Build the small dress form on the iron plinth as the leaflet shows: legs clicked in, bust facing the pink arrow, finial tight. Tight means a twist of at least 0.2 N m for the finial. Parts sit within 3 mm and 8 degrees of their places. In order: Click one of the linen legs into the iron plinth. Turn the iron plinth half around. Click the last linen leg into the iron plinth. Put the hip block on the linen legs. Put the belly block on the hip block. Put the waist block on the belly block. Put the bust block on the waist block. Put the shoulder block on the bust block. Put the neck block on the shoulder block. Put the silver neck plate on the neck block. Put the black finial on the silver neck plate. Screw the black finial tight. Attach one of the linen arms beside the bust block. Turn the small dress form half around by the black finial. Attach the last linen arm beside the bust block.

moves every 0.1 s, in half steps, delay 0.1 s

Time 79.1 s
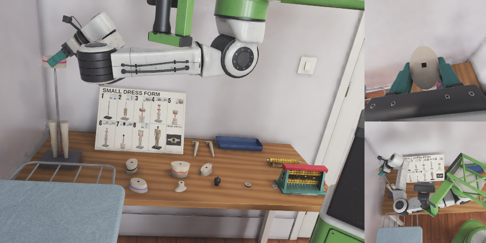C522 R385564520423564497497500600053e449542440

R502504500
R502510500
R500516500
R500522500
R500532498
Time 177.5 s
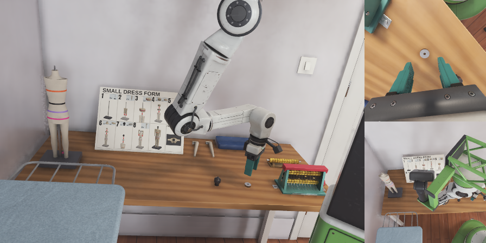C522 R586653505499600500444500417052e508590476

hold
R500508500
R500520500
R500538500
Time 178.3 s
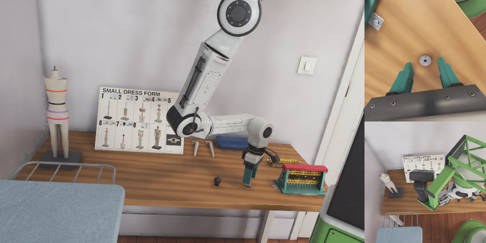C522 R586665506499600500444500417052e510591475

R500526500
R500516500
R502508500
R502504500
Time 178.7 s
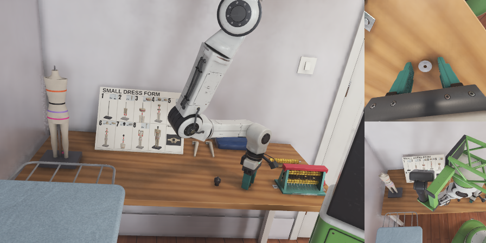C522 R586670506500600500444500417052e511591475

R500500500
hold
R500500500500500500460
R500500500500500500460
R500500500500500500460
hold
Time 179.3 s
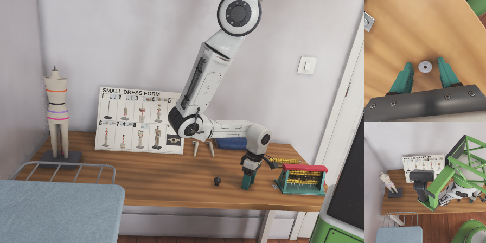C522 R586671506500600500444500417052e511591475

hold
R500500500500500500460
R500500500500500500463
hold
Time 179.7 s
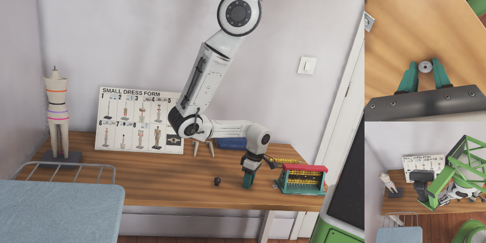C522 R586671506500600500444500417032e511591475

hold
hold
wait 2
R500488500
R500476500
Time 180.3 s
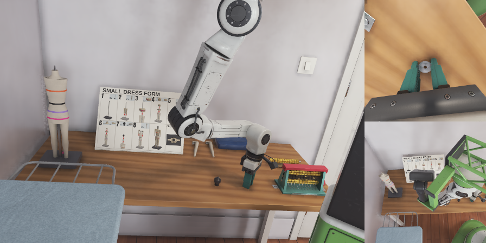C522 R586671506500600500444500417025e511591475

R494460500500498500500
R486446503500496500500
R468436508500492500500
R449432511500486500500
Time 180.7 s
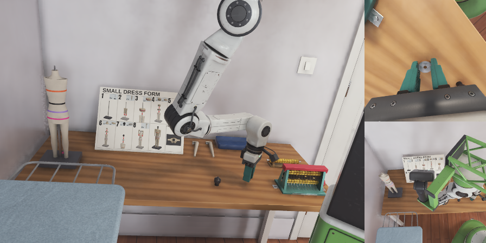C522 R584661506500600500446500416025e508590475

R423436517500480500500
R403444522500474500500
R393448525500472500500
R391448523498470502500
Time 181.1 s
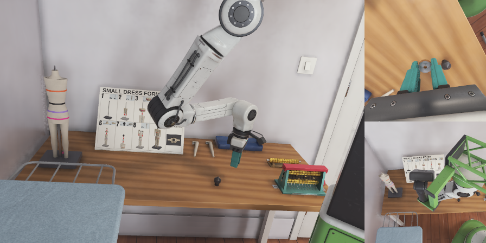C522 R567648510501600501460501408025e494584473

R391448523498470502500
R391448525500472500500
R389450525500472500500
R389450523500470500500
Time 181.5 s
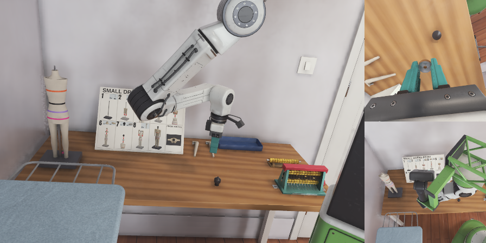C522 R546638515500600500478500402025e479575465

R391448523500470500500
R391448525500472500500
R391450525500472502500e470464468
R389448523500470502500e472464472
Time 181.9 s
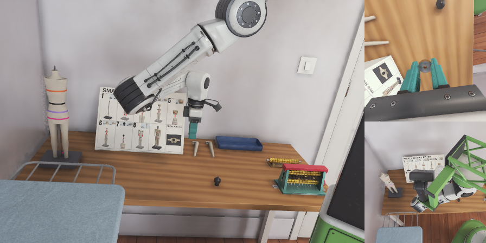C522 R523627520501600500500500400025e471566454

R391446521500470500500e476466473
R391446517500470500500e478468475
R392446511500468500500e480468475
R394442503500466500500e482468473
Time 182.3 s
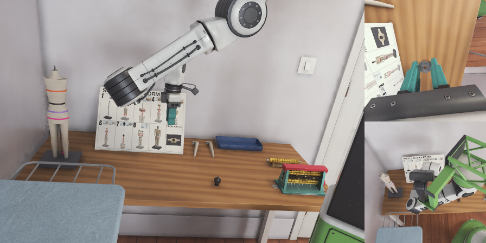C522 R496614525500600500525500403025e465559448

R393438495500466502500e482466473
R393438491500464502500e482464473
R395438489500464500500
R395438487500464500500e475446480
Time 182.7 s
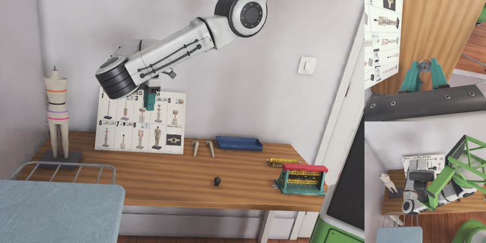C522 R473601523500600500549500413025e461552443

R395438487500464502500e467430482
R395436489500464502500e473438488
R395436489500464500500e482452495
R395436489500464500500e484458499
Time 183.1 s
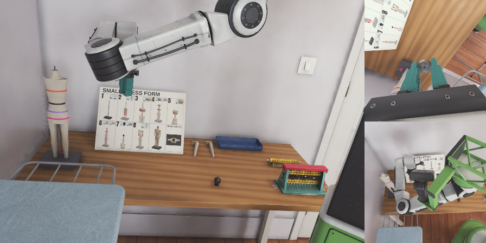C522 R450587521500600500571500429025e456539439

R395436489500466500500e482456505
R397436487500466500500e483454509
R395436487500464502500e483450511
R395438487500464502500
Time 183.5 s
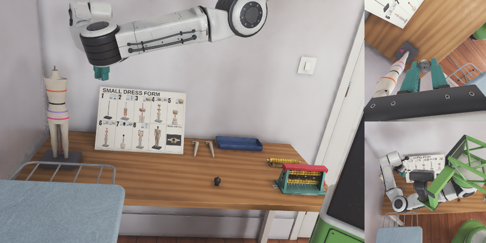C522 R430575518501600500585499447025e452530440

R397440489500464502500
R397444489500466502500
R399460492500468502500
R403482494498470502500
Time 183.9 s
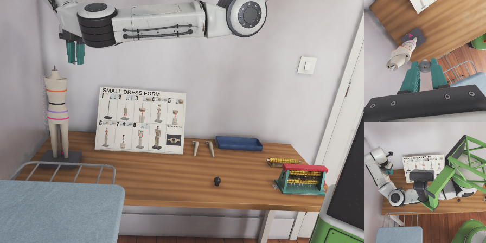C522 R405561516501600501597499474025e449519446

R418502497498476502500
R434516500500482502500
R454520501500488502500
R470516502500494502500
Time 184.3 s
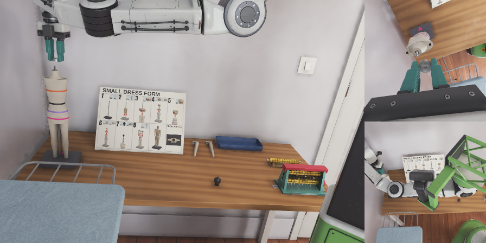C522 R389562515501600501600499491025e447514456

R486510501
R496504500
hold
hold
R501504508
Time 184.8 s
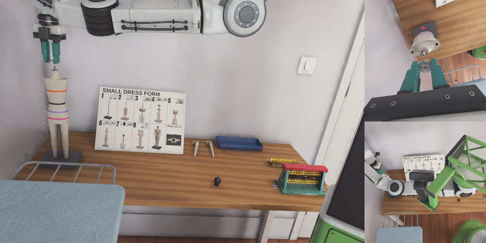C522 R386564515500600501600500493025e446514459

R503506518
R503508522e497494520
R501506518
R501502512
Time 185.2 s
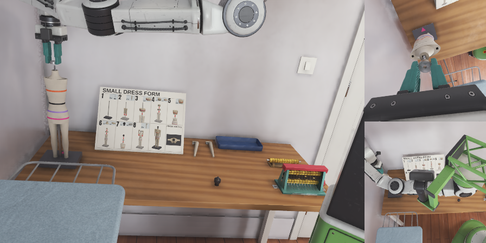C522 R386565518500600500600500492025e446514462

hold
hold
hold
R500500500
R500504498
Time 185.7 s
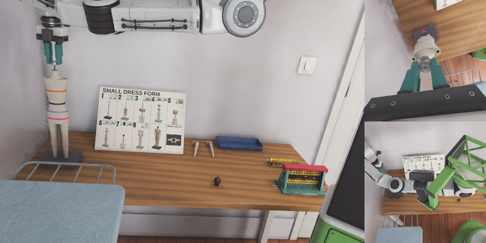C522 R386565520500600500600500492025e446514463

R500506498
R500508498
R500510500
R502512500
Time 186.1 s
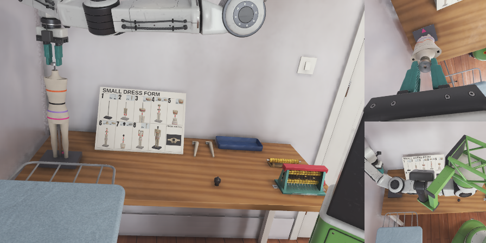C522 R386567520500600500600500492025e447514463

R502512500
R500510500
R500510500
R500510500
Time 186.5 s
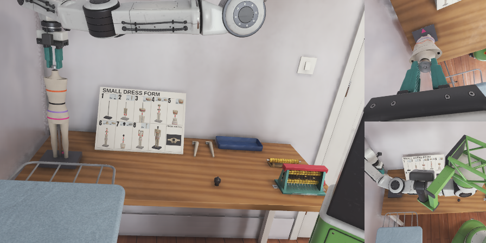C522 R386569520500600500600500492025e447516463

R500510500
R500506500
R500504500
hold
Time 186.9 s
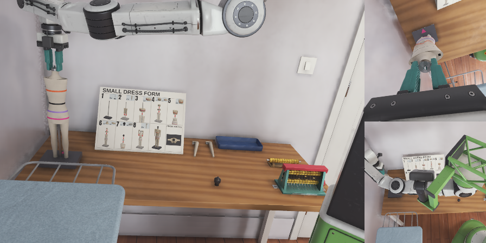C522 R386571520500600500600500492025e447517463

hold
R500502500500498500518
hold
R502502500500500500500
hold
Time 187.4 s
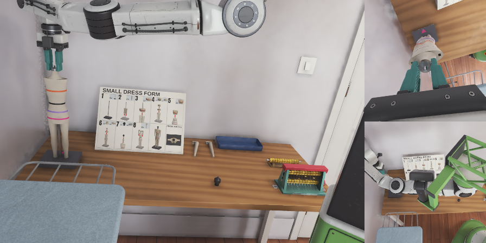C522 R386572520500600500600500493030e447517463

hold
R500498500
R500494500
R500488500
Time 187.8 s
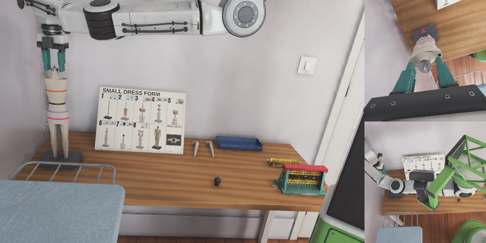C522 R386572520500600500600500493043e447517463

R504478500
R508466499500502500500
R524462496500506500500
R546466495500512500500
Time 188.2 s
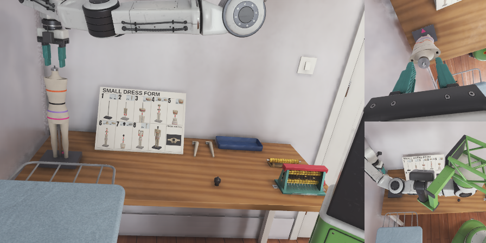C522 R388566520500600500600500492043e447515462

R572478491500518500508e502508442
R596492492500524500500
R610510491500530498500
R612528495500534498500e514538445
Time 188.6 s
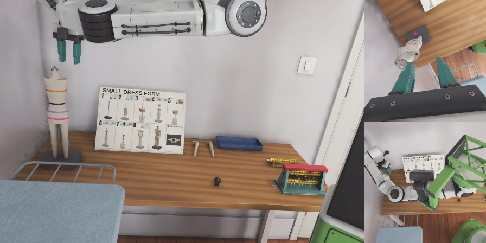C522 R404563518499600501597501477050e447517450

R612544499498538498500e513520451
R610558501498542498500e514524461
R606566503500544498500e516538471
R605572505500544498500e517546479
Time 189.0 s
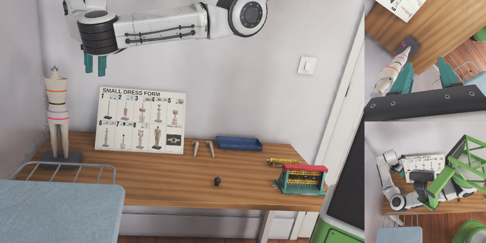C522 R428573518499600500587501450051e450523440

R605572505500544498500e517546485
R605572505500544498500e517546491
R604570503500544498500e518544495
R602570503500542498500e516542499
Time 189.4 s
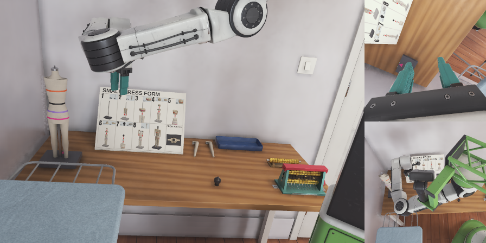C522 R450588519500600500566500425051e454533436

R602570503500542500500e514540505
R605570505500544500500e513538513
R605568505500544498500e513538519
R602570503500542498500e512536523
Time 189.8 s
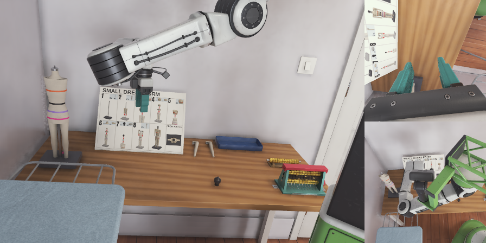C522 R469602519499600500543500410051e457542438

R600570502500542500500
R602568501500542500500
R604564495500540500500
R605562487500540500500e514532533
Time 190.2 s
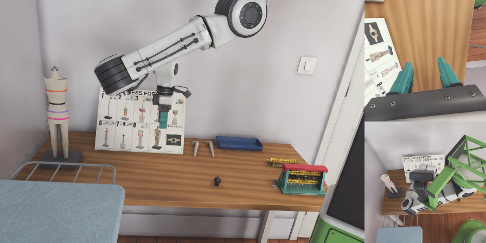C522 R494619520500600500508500400051e460550444

R605558477500538500500e516530531
R604556469500536500500e520534529
R606554465500534498500e522538531
R608554465500532498500e526540536
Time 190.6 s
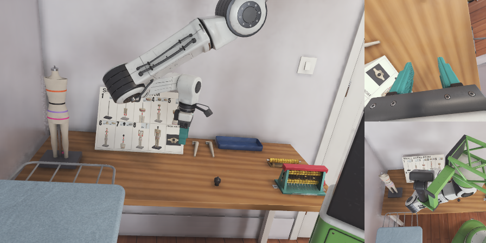C522 R517632515499600500480500402051e464557451

R606554465500532500500
R606552463500534500500
R598550466500532500500
R586544470500528500500
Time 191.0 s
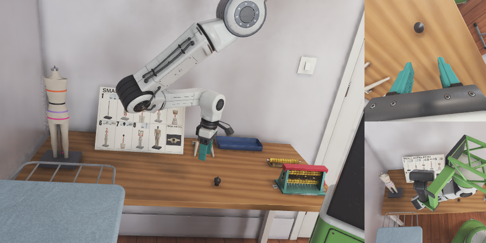C522 R539643507500600500457500410051e471567459

R567534476500522500500
R547522483500514500500
R527512490500508500500
hold
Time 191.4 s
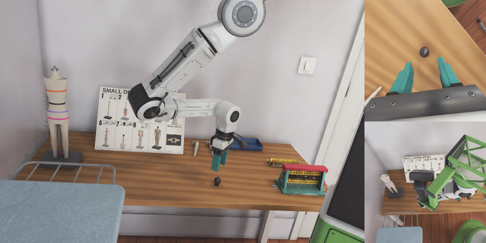C522 R552650502500600501445500417051e479574465

hold
hold
hold
R500510500
R500520500
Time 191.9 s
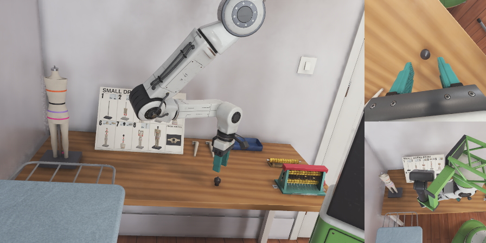C522 R553650502500600501444500417051e480575466

R500536500
R500548500
R500554500
R502550500
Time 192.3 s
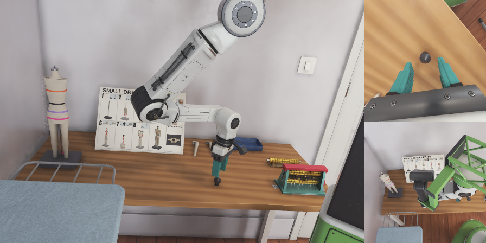C522 R553658502500600500444500417051e481576466

R500540500
R500528500
R502516500
R502508500
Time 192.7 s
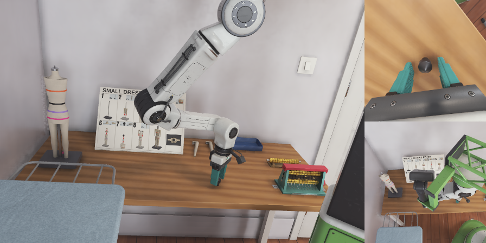C522 R553667502500600500444500417051e484578466

hold
hold
R498500500500500500460
R498500500500500500460
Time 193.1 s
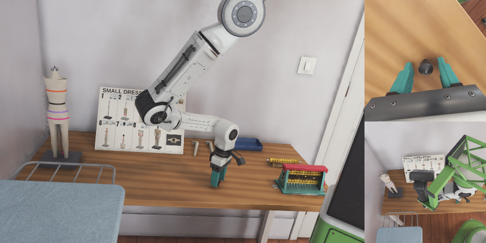C522 R553668502500600501444500417051e484579466

R500500500500500500460
hold
R500500500500500500460
R500500500500500500463e496498506
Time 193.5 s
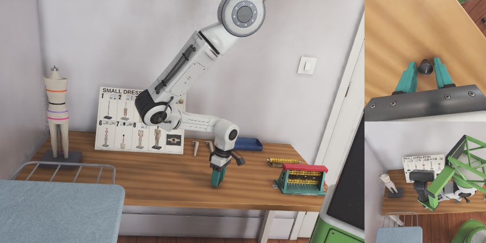C522 R553668502500600500444500417033e484579466

hold
hold
hold
hold
R500488500
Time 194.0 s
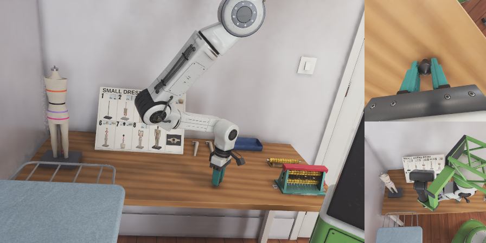C522 R553668502500600501444500417026e484578466

R500474500
R494458500500498500500
R486444503500494500500
R466432508498488500500
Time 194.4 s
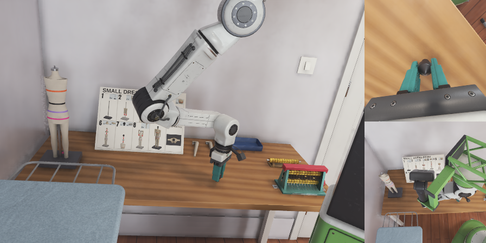C522 R552661502500600501445500417026e482577466

R445428514498484500500
R421432517500476500500
R405438520500470500500
R395442523500466500500e451444451
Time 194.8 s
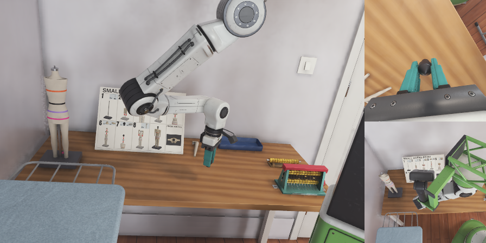C522 R539647506500600500458500409026e473570461

R391442525500464500500e457444453
R389442525500464500500e465446450
R389442525500464500500e471450454
R391442525500464500500
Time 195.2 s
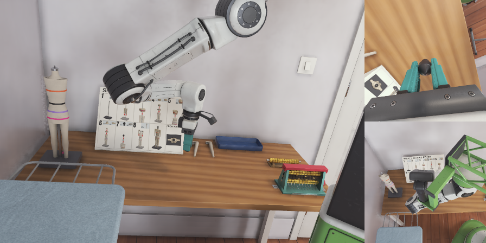C522 R519635510500600500479500402026e464558450

R391440523500464502500
R391438517500464502500
R393438513500462500500e486460465
R394434507500460500500e486458467
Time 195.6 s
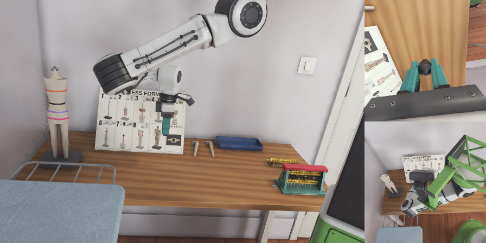C522 R492621515500600500510500400026e460549441

R394432503500460500500e488458469
R396430499500460500500e490462473
R396430499500458502500e489462479
R396430499500458502500e489464485
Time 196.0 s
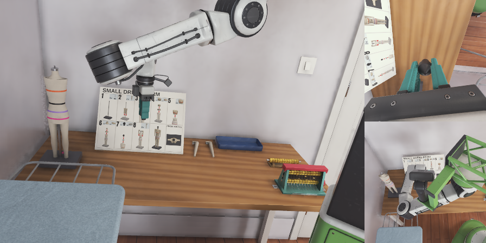C522 R469606515501600500539500408026e457540435

R396430499500458500500e488462493
R396432499500458500500e486460499
R396430499500458502500e484458507
R396430499500458502500e485460511
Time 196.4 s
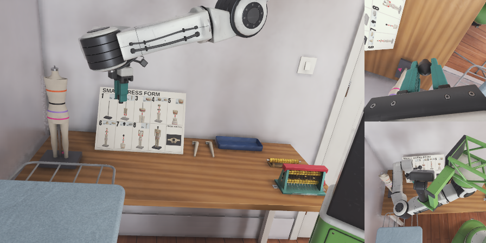C522 R447591515500600500566500425026e455532433

R396430497500458500500e485458513
R396430497500458500500
R398430499500458502500
R398432501500460502500
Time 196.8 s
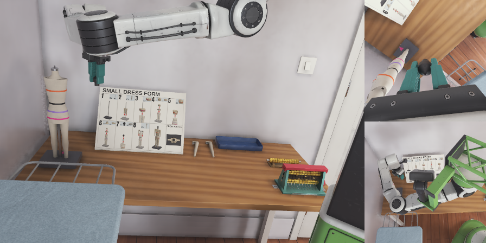C522 R424576515501600500586500449026e451523436

R396432499500460500500
R396442501500460500500e483452551
R400456500500464502500e486456555
R410474502498470504500e490468557
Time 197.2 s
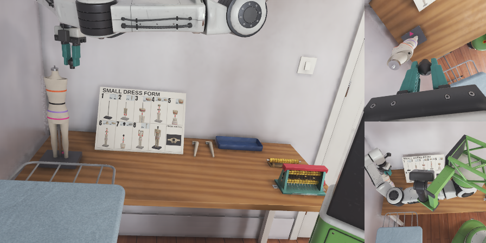C522 R405564515501600500596499474026e448513445

R424488503498478502500e494476557
R444498504500486502500
R464502502500492502500
R484504501500496502500
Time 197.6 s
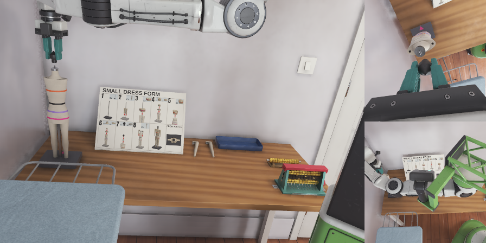C522 R387560515501600500600499492026e446508457

hold
R500502500
hold
hold
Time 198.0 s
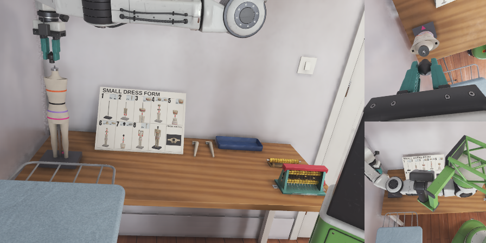C522 R386561515500600501600500493026e446508459

R501502508
R503506516
R503508522
R503508520
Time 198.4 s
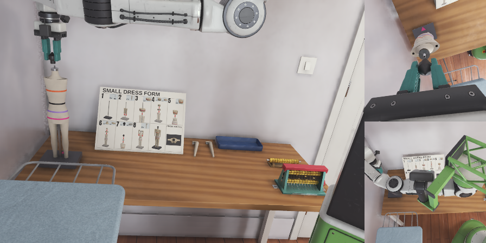C522 R386562518500600500600500493026e446508460

R501504512
hold
hold
hold
hold
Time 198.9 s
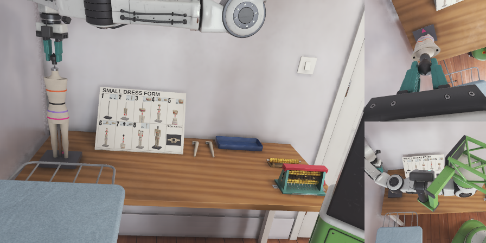C522 R386563520500600500600500493026e446509463

hold
R502500500
R502502500
R500506500
R500508500
R500508500
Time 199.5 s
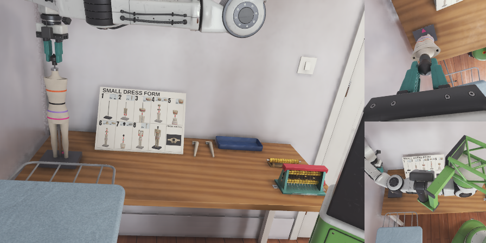C522 R386564520500600500600500493026e446509463

R500506500
R500506500
R502506500
hold
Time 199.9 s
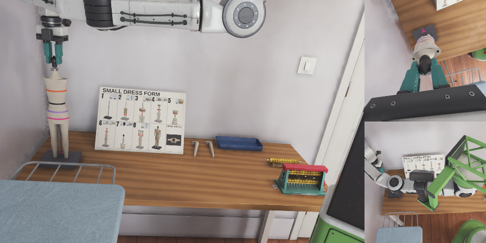C522 R386565520500600500600500493026e446510463

hold
hold
R500500500500542500500
R500500500500586500500
